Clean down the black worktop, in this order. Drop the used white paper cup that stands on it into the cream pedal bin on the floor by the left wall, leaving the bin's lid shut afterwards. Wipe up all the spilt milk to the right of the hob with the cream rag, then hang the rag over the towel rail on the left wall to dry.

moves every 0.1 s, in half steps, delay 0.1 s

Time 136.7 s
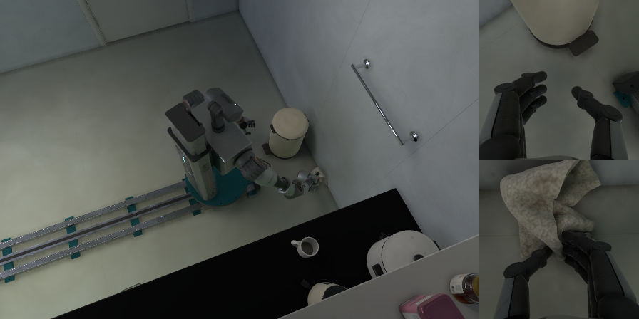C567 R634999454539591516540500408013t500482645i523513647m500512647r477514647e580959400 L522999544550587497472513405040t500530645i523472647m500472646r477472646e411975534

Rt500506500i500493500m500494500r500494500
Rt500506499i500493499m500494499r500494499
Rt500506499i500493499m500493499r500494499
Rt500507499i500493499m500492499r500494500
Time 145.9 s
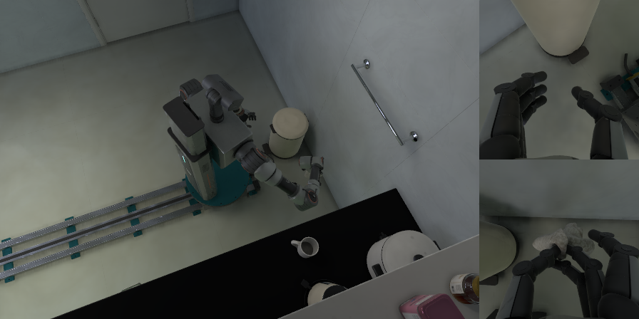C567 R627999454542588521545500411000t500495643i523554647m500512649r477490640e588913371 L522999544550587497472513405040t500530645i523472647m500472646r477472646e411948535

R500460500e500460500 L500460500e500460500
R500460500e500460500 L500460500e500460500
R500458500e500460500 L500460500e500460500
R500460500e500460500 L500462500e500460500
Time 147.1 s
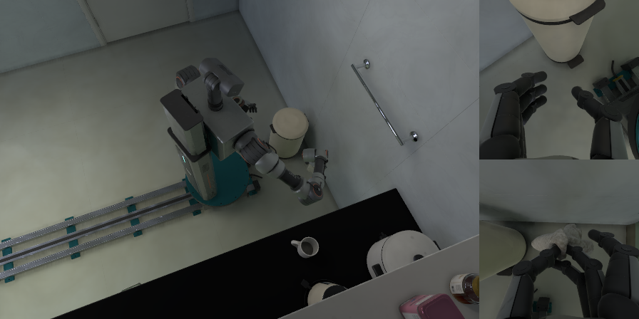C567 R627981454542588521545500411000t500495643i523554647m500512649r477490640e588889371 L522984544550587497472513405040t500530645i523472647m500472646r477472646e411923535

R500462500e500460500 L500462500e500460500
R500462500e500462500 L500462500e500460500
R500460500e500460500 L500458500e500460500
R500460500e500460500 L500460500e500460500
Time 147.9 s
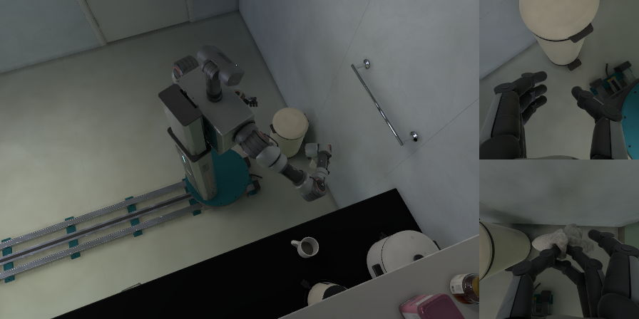C567 R627962454542588521545500411000t500495643i523554647m500512649r477490640e588868371 L522965544550587497472513405040t500530645i523472647m500472646r477472646e411903535

R500458500e501460498 L500460500e500460500
R500458500e499460497 L500460500e500460500
R500460500e500460500 L500460500e500460500
R499460502e500460500 L500460500e500460500
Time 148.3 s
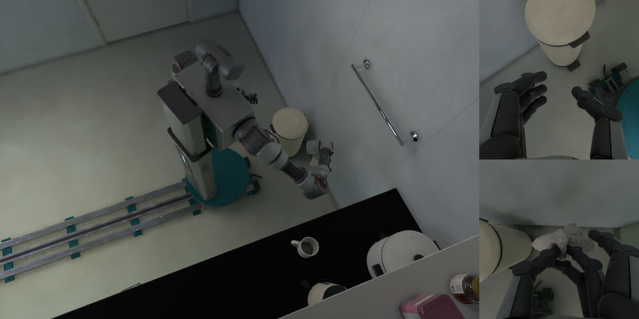C567 R627953454542588521545500411000t500495643i523554647m500512649r477490640e588859371 L522956544550587497472513405040t500530645i523472647m500472646r477472646e411894535

R500460500e500460500 L500460500e500460500
R500460500e500460500 L500460500e500460500
R500460500e500460500 L500460500e500460500
R500462500e500460500 L500462500e501460498
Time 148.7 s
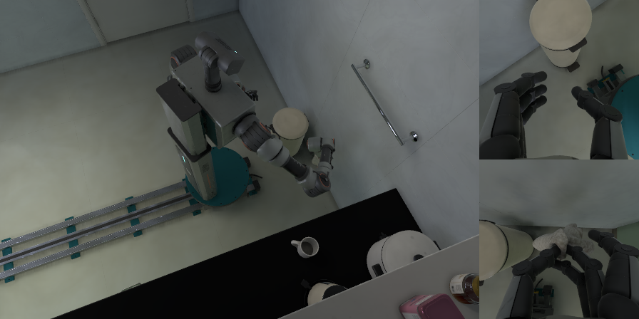C567 R627945454542588521545500411000t500495643i523554647m500512649r477490640e588853371 L522948544550587497472513405040t500530645i523472647m500472646r477472646e411887535

R500464500e499462502 L500466500e501460498
R500470500e498464504 L500470500e501460498
R500476500e499472502 L501476498e501468498
R500482500e500480500 L500482500e501480498
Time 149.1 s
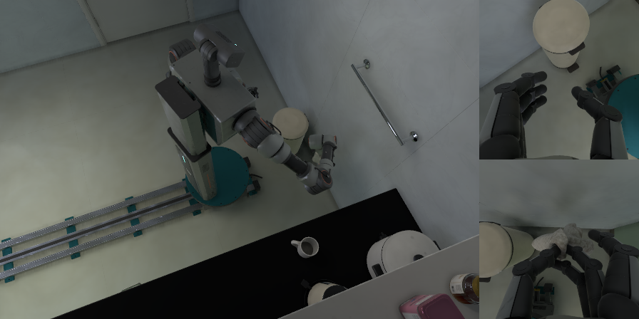C567 R627937454542588521545500411000t500495643i523554647m500512649r477490640e588844372 L522941544550587497472513405040t500530645i523472647m500472646r477472646e411878534

R500490500e501490498 L500488500e500490500
R500494500
hold
hold
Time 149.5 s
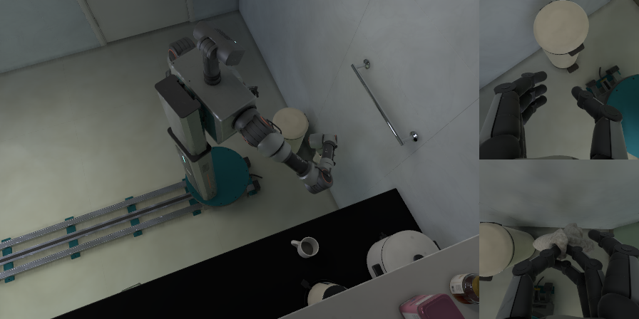C567 R627936454542588521545500411000t500495643i523554647m500512649r477490640e588841372 L522939544550587497472513405040t500530645i523472647m500472646r477472646e411875534

hold
hold
hold
hold
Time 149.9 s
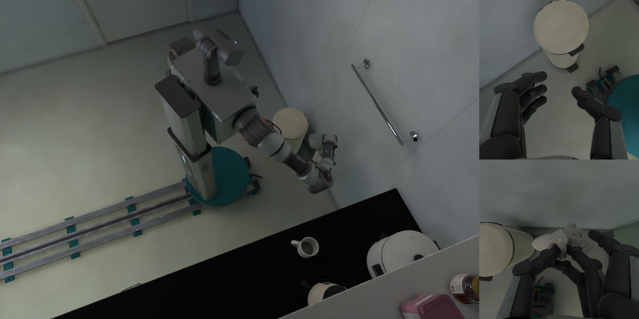C567 R627936454542588521545500411000t500495643i523554647m500512649r477490640e588841372 L522939544550587497472513405040t500530645i523472647m500472646r477472646e411875534

hold
hold
hold
R500500500
hold
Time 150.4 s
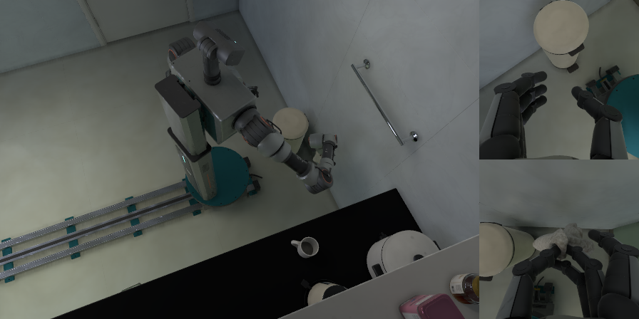C567 R627935454542588521545500411000t500495643i523554647m500512649r477490640e588841372 L522939544550587497472513405040t500530645i523472647m500472646r477472646e411875534

hold
hold
hold
hold
hold
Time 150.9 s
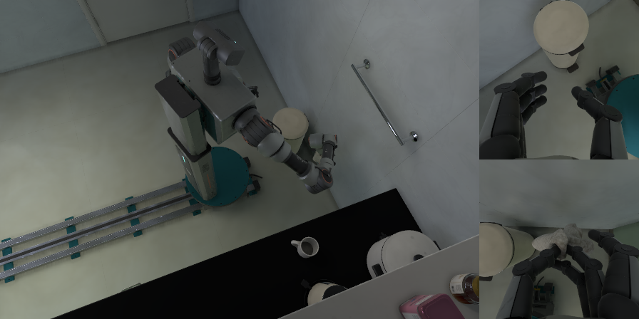C567 R627936454542588521545500411000t500495643i523554647m500512649r477490640e588841372 L522939544550587497472513405040t500530645i523472647m500472646r477472646e411875534

hold
hold
hold
R494470494504500497500 L507484499499502497500
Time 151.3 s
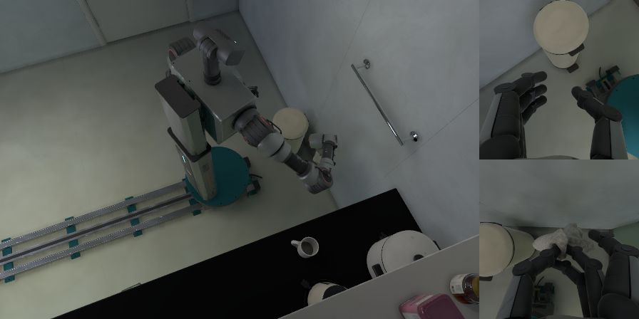C567 R627936454542588521545500411000t500495643i523554647m500512649r477490640e588841372 L522939544550587497472513405040t500530645i523472647m500472646r477472646e411875534

R487440491506502497500 L517464498498504492500
R482418486506502497500 L527448496495506488500
R481404485507502495500 L533438497494508486500e509498514
R481400485508504493500 L536432496494508486500
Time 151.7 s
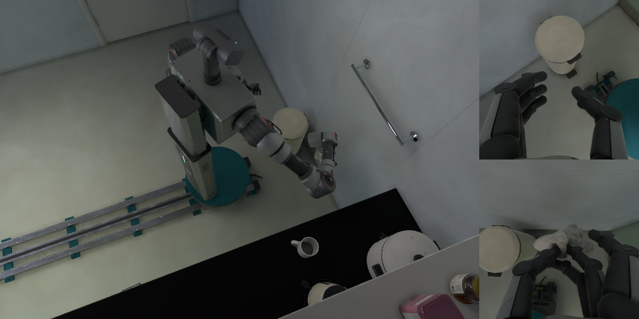C567 R624921452545586524544502410000t500495643i523554647m500512649r477490640e588836365 L527930543555583493470512406040t500530645i523472647m500472646r477472646e411875537

R481398485508504493500 L535430494494508486500
R479398484507502495500 L536430496492508485500
R481398485507502495500 L536432496492508485500e518498514
R482396486507504495500 L536432496495508484500e519500510
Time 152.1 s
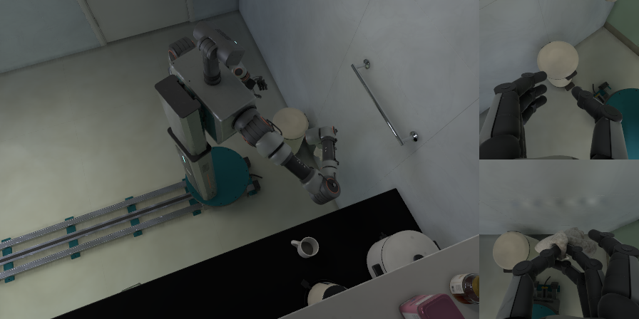C567 R619895448551582528542506409000t500495643i523554647m500512649r477490640e589821353 L536913542564575484464511407040t500530645i523472647m500472646r477472646e416874541

R482396486509504496500 L536430496495508484500e522500514
R484396487509502496500 L536430496492508485500e524500515
R489396487508502493500 L537432495492508485500e527500512
R490396488508502493500 L537434495494508486500
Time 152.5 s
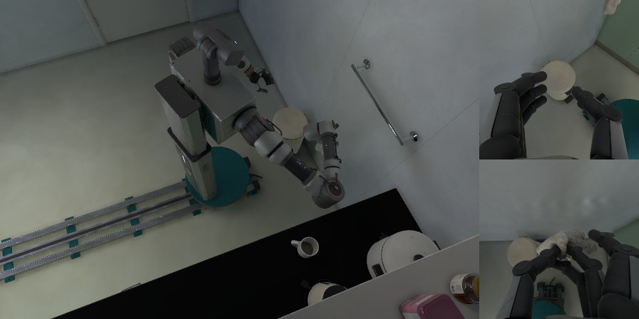C567 R615875446554578532540509409000t500495643i523554647m500512649r477490640e588810347 L543899541571567478461511409040t500530645i523472647m500472646r477472646e419874543

R492396489507502495500 L538434493494508486500
R496396491507504495500 L540432492493508483500
R498396492509506496500 L540432492493508483500e537502506
R498396492510506498500 L540434494494506486500e541502504
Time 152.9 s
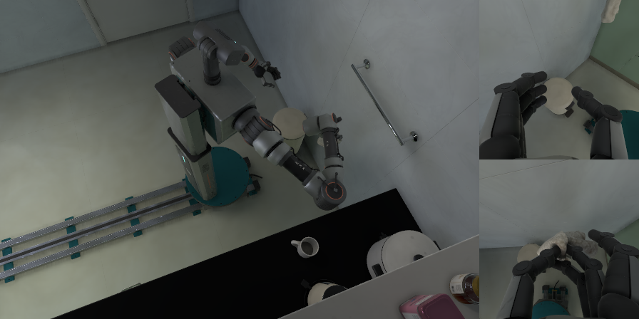C567 R614851443559573535538513408000t500495643i523554647m500512649r477490640e585798341 L552883539576557470456511411040t500530645i523472647m500472646r477472646e427874547

R500396491510506498500 L540436492494508486500e542500506
R502396492511506497500 L541436490492510485500e546498507
R503396495511506497500 L541436490490508485500
R505396496511504497500 L541434490489510487500
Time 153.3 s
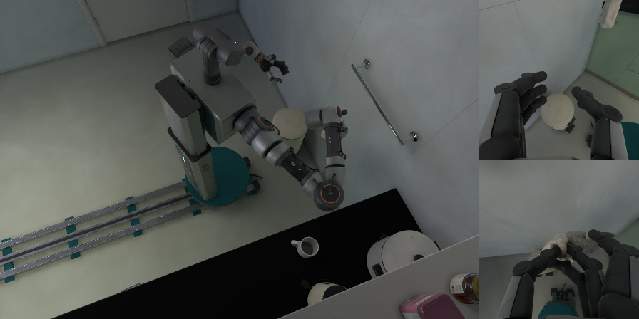C567 R613827441562569537534519408000t500495643i523554647m500512649r477490640e582788337 L561868536580547462452512413040t500530645i523472647m500472646r477472646e437874548

R506396494511504497500 L544436490488512489500
R507394495510506498500 L545436488488510489500
R509396496510506498500 L545438488488510489500e561492496
R508396498511506497500 L545440488486512488500
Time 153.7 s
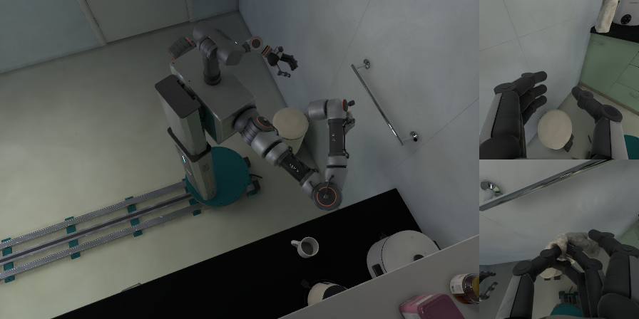C567 R615801440565565540530526408000t500496643i523554647m500512650r477490640e581786337 L572852533580534450445507417040t500530645i523472647m500472646r477472646e453871550

R508396498511506497500 L545438488486512488500
R508396498511506497500e550520554 L548440487488510489500
R509398496509506496500e554510565 L549440485488510489500
R509398496508506498500e553496571 L547440484488512489500e534492496
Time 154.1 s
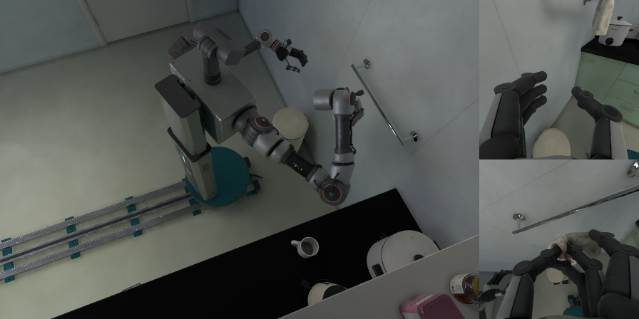C567 R616777439568560542527533409000t500496643i523554647m500512650r477490640e592790348 L582838530577522440438504422040t500530645i523472647m500472646r477472646e468867549

R510396498510506498500e541472563 L546442486488510489500e565480489
R513396500511508497500e525452543 L548440487487512491500
R521398500512508495500e512442529 L548438482485512490500
R533408502511508497500e505444521 L548438482488510489500
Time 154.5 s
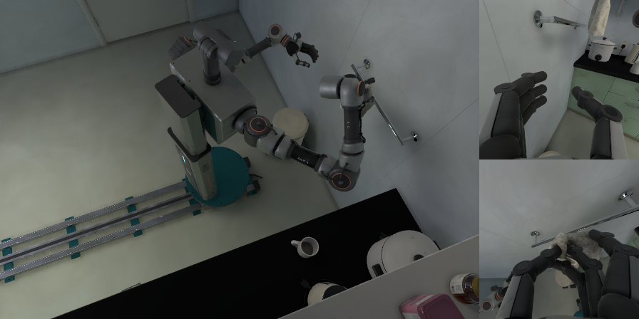C567 R619754438571556543523540411000t500496642i523554647m500513650r477490640e598781359 L593824526572509431431501428040t500530645i523472647m500472646r477472646e482861546

R545422506511510501500e505452521 L547440484488510489500
R557444512511512506500e508464527 L546444486488510489500
R566464517509512509500 L543450487490508490500
R571482520506510510500 L533460488490506493500
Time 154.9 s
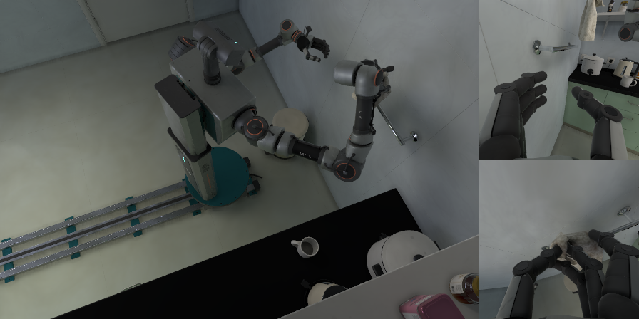C567 R631740440571557541514547413000t500496642i523554647m500513650r477490640e600772365 L603811522566497425425501434040t500530645i523472647m500472646r477472646e495852543

R575496522506510510500 L523472492493504496500
R575504522506510510500 L511486497
R573504521506510510500
R565504519505510507500
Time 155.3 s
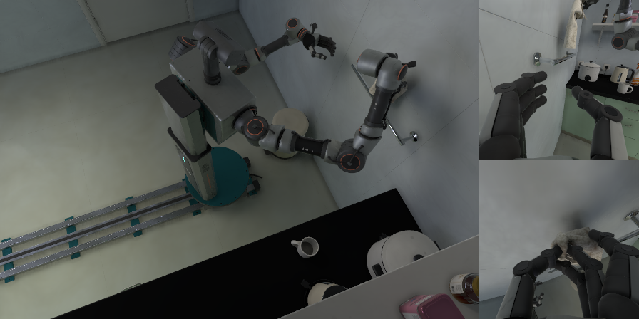C567 R646740444569561539504550414000t500497642i523554647m500513650r477490640e603771371 L606807521564494424424500435040t500530645i523472647m500472646r477472646e499849542

R552506514504508505500
R528504506 L500500500
R508502502
hold
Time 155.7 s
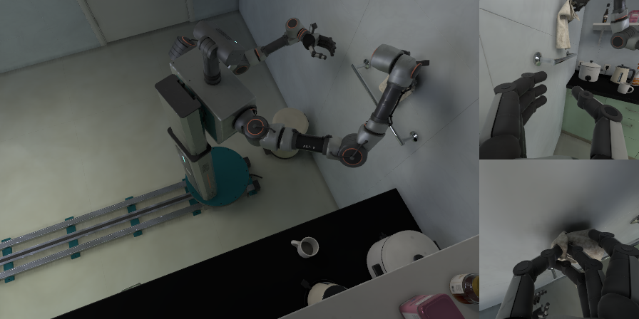C567 R655741446568563537499552415000t500497642i523554647m500513650r477490640e604770376 L606807521565494424424500435040t500530645i523472647m500472646r477472646e499849542

hold
hold
hold
hold
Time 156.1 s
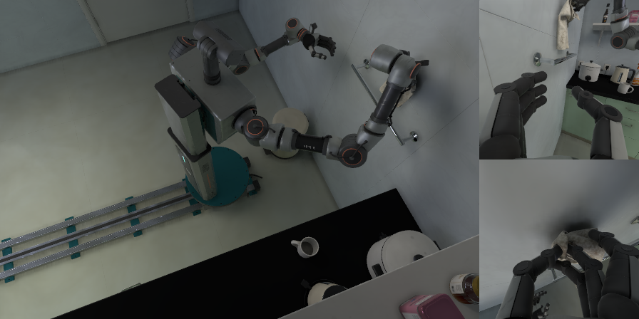C567 R655741447569562537499552415000t500497642i523554647m500513650r477490640e604771375 L606807521565494424424500435040t500530645i523472647m500472646r477472646e499849542

hold
R500500500
hold
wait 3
R500524500
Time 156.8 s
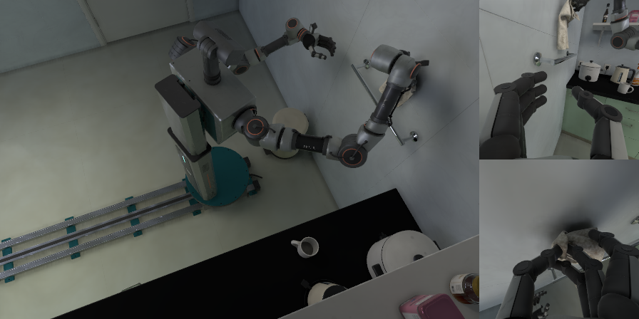C567 R655741447569562537499552415000t500497642i523554647m500513650r477490640e604771375 L606807521565494424424500435040t500530645i523472647m500472646r477472646e499849542

R500548500
R501560498
R501562498
R500564500
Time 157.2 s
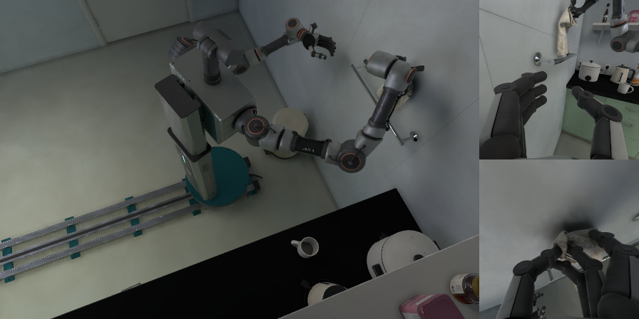C567 R655750447569562537499552415000t500497642i523554647m500513650r477490640e604776371 L606807521565494424424500435040t500530645i523472647m500472646r477472646e499849542

R499562502
R498558499498496499500
R498554499493492496500
R498550499488486489500
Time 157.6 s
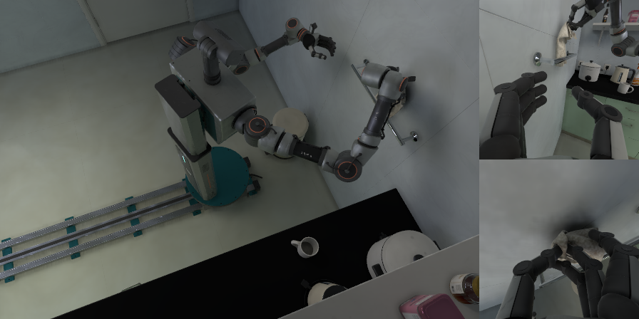C567 R655764447569562538500552414000t500497642i523554647m500513650r477490640e601782364 L606807521565494424424500435040t500530645i523472647m500472646r477472646e499849542

R498546499483480484500
R496544498483476482500
R495544497483476482500
R491540495483476482500
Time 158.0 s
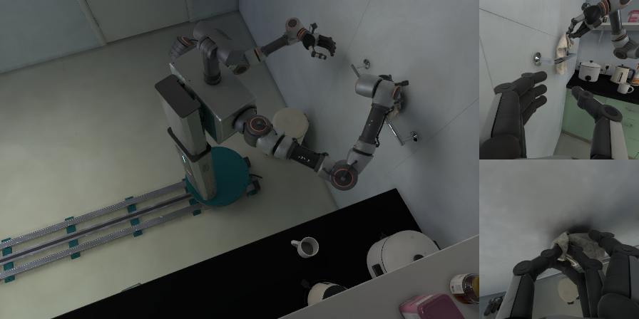C567 R655774447570559540517540410000t500497642i523554647m500513650r477490640e597786356 L606807521565494424424500435040t500530645i523472647m500472646r477472646e499849542

R485534494481476481500
R472530489480476482500
R459528483479478484500
R454524480481478485500
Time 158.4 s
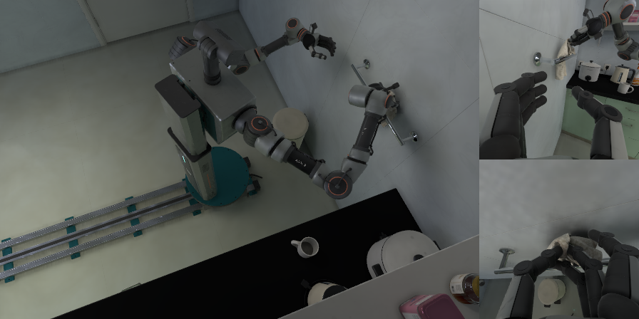C567 R651782445571555544538523410000t500497642i523554647m500513650r477490640e591788348 L606807521565494424424500435040t500530645i523472647m500472646r477472646e499849542

R456524481482480486500
R461528484485484490500
R464534487488488493500
R470540488489490494500
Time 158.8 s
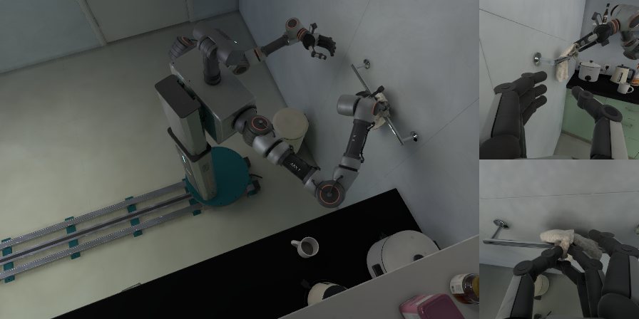C567 R641788441570554546552505415000t500498641i523554647m500513650r477490640e583786338 L606807521565494424424500435040t500530645i523472647m500472646r477472646e499849542

R476542490492490494500
R481544492493492496500
R488540496495494497500
R496538498
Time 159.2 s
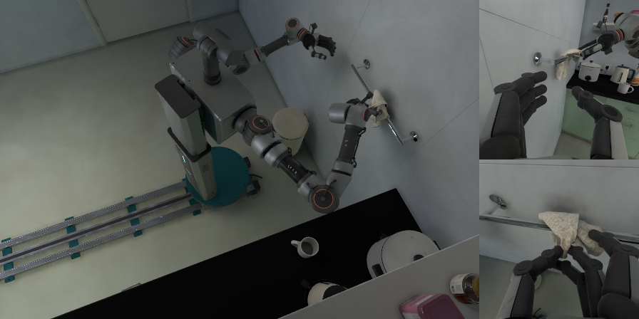C567 R635798439569554548558497419000t500498641i523554647m500514650r477490640e576784333 L606807521565494424424500435040t500530645i523472647m500472646r477472646e499849542

R500538500
R502538501
R504536502
R504534502
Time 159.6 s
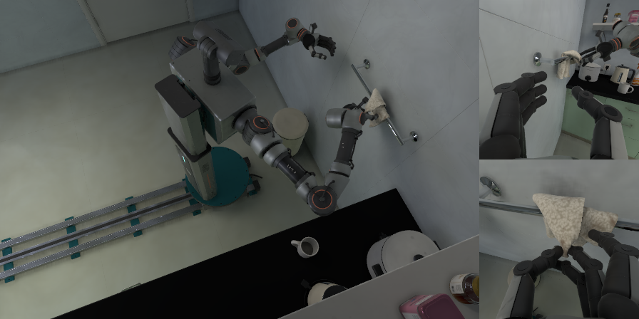C567 R635806439569554548559496419000t500498641i523554647m500514650r477490640e575784331 L606807521565494424424500435040t500530645i523472647m500472646r477472646e499849542

R502530501
R502518501
R500506500
hold
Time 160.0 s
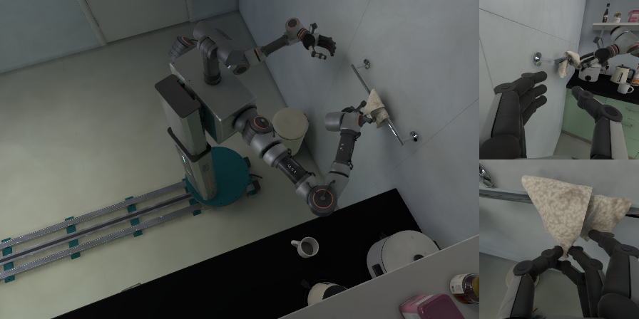C567 R636812440569554548559496419000t500498641i523554647m500514650r477490640e575784331 L606807521565494424424500435040t500530645i523472647m500472646r477472646e499849542

hold
hold
hold
hold
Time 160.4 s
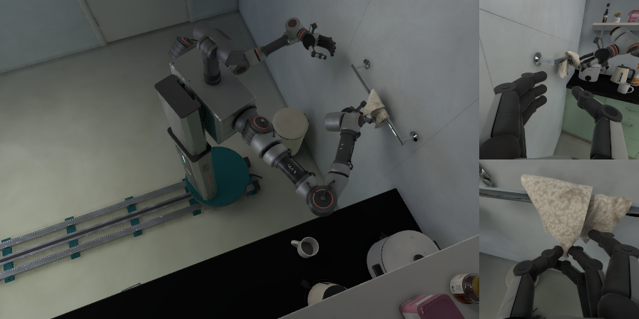C567 R636812440569554548559496419000t500498641i523554647m500514650r477490640e574784331 L606807521565494424424500435040t500530645i523472647m500472646r477472646e499849542

hold
hold
hold
hold
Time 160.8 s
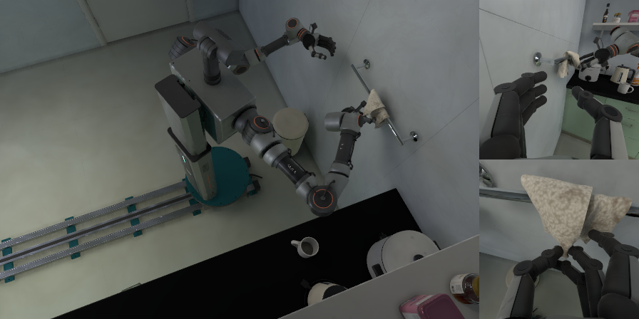C567 R636812440569554548559496419000t500498641i523554647m500514650r477490640e574784331 L606807521565494424424500435040t500530645i523472647m500472646r477472646e499849542

hold
hold
hold
hold
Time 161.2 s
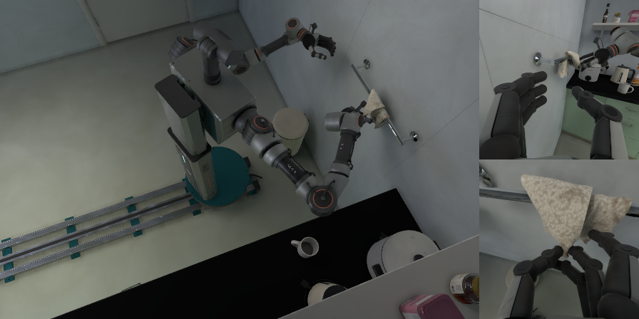C567 R636812440569554548559496419000t500498641i523554647m500514650r477490640e574784331 L606807521565494424424500435040t500530645i523472647m500472646r477472646e499849542

hold
hold
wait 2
R504508502
R508518502
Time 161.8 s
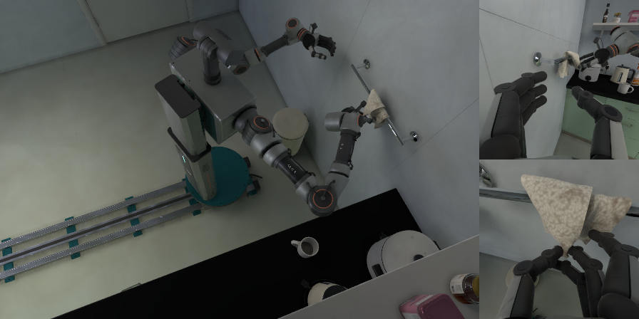C567 R636813440569554548559496419000t500498641i523554647m500514650r477490640e574784331 L606807521565494424424500435040t500530645i523472647m500472646r477472646e499849542

R510522503
R507518504
R504510502
hold
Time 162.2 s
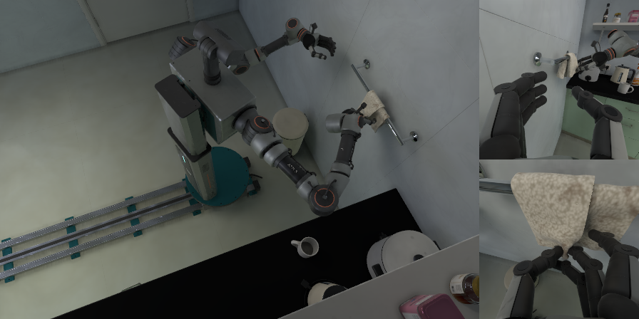C567 R637817440569554548559496419000t500498641i523554647m500514650r477490640e575784332 L606807521565494424424500435040t500530645i523472647m500472646r477472646e499849542

hold
R500500500
hold
hold
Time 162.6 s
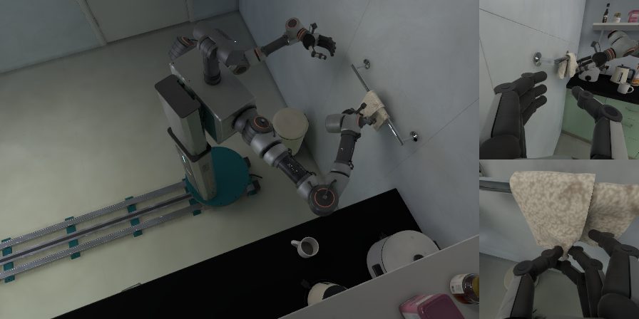C567 R637817440569554548559496419000t500498641i523554647m500514650r477490640e576784332 L606807521565494424424500435040t500530645i523472647m500472646r477472646e499849542

hold
hold
hold
hold
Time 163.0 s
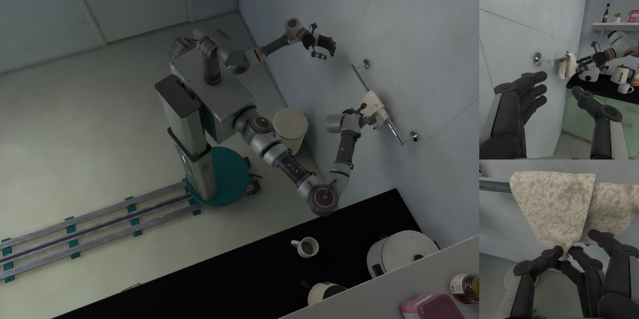C567 R637817440569554548559496419000t500498641i523554647m500514650r477490640e576784332 L606807521565494424424500435040t500530645i523472647m500472646r477472646e499849542

hold
hold
hold
hold
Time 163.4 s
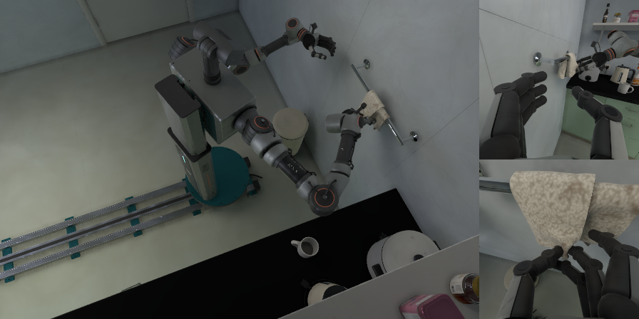C567 R637817440569554548559496419000t500498641i523554647m500514650r477490640e576784332 L606807521565494424424500435040t500530645i523472647m500472646r477472646e499849542

hold
hold
hold
hold
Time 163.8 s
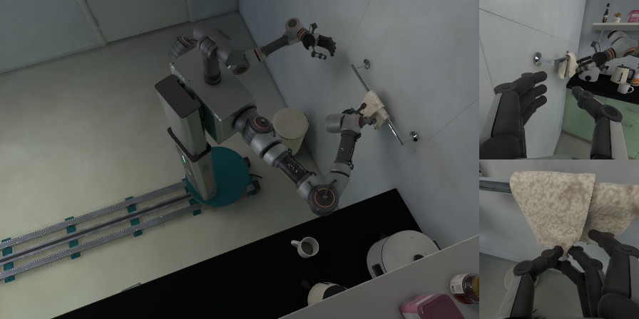C567 R637817440569554548559496419000t500498641i523554647m500514650r477490640e576784332 L606807521565494424424500435040t500530645i523472647m500472646r477472646e499849542

hold
Rt500492502i500504500m500501498r500512505
Rt500482503m500507499r500508501
Rt500479505m500507499r500511504
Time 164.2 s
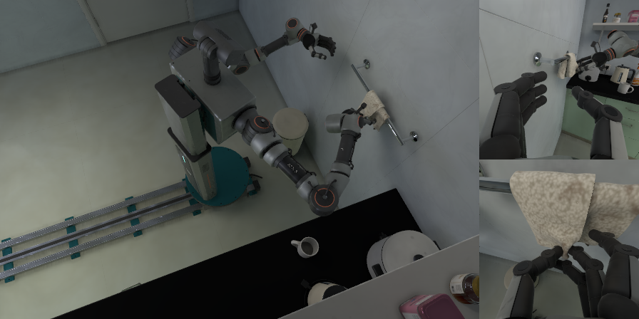C567 R637817440569554548559496419001t500496642i523555647m500515650r477495642e576784332 L606807521565494424424500435040t500530645i523472647m500472646r477472646e499849542

Rt500479504m500507499r500516507
Rt500479502m500507498r500516506
Rt500480501m500507498r500516505
Rt500480500m500508499r500513503
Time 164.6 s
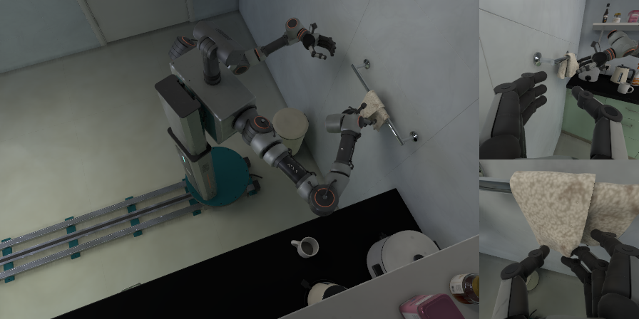C567 R637817440569554548559496419033t500472646i523557647m500523648r477511648e576784332 L606807521565494424424500435040t500530645i523472647m500472646r477472646e499849542

Rt500485499m500510499r500514502
Rr500513501
Rr500512501
Rr500512500
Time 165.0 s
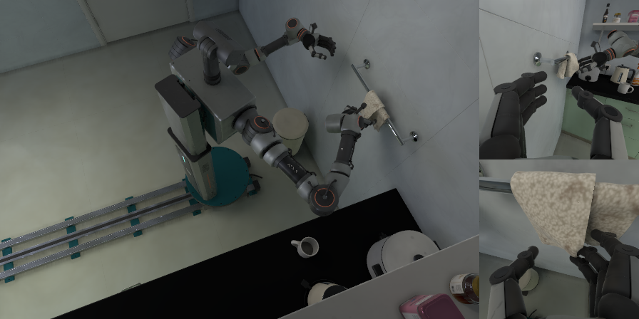C567 R637817440569554548559496419060t500455645i523557647m500533647r477528651e576784332 L606807521565494424424500435040t500530645i523472647m500472646r477472646e499849542

Rm500501500r500512500
Rr500511499
Rr500511498
Rr500511498
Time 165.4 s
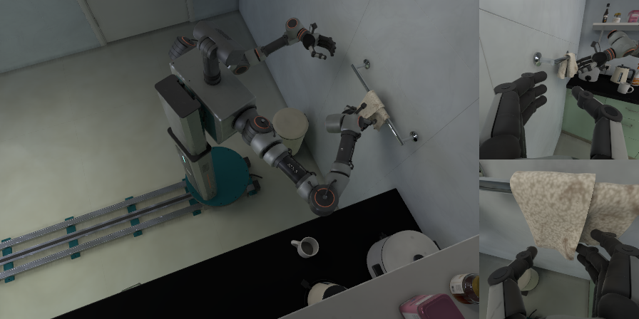C567 R637817440569554548559496419062t500454645i523557647m500534647r477541650e576784332 L606807521565494424424500435040t500530645i523472647m500472646r477472646e499849542

Rr500512498
Rr500512498
Rr500509498
hold
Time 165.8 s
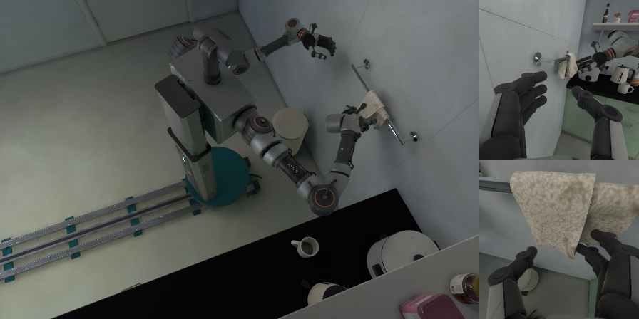C567 R637817440569554548559496419062t500454645i523557647m500534647r477554648e576784332 L606807521565494424424500435040t500530645i523472647m500472646r477472646e499849542

hold
hold
hold
hold
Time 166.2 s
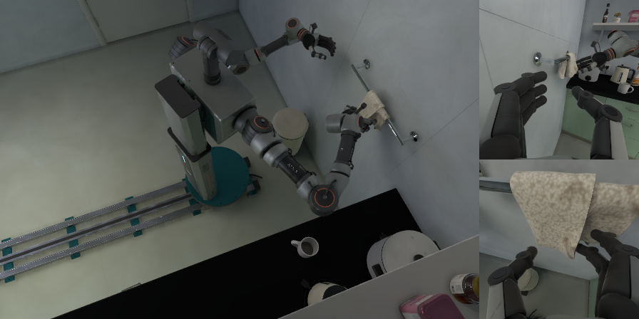C567 R637817440569554548559496419062t500455645i523557647m500534647r477557647e576784332 L606807521565494424424500435040t500530645i523472647m500472646r477472646e499849542

hold
hold
hold
hold
